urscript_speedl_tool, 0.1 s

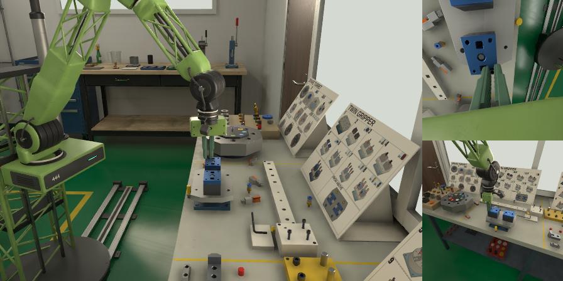R -10 427 969, 0 100 0, -99 0 -15, 8. Camera 535, 0 35 94, 100 0 0

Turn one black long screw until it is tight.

speedl(in_tool([-0.001, 0.000, 0.000, -0.01, 0.00, 1.50]), a=5)
rq_move(255)
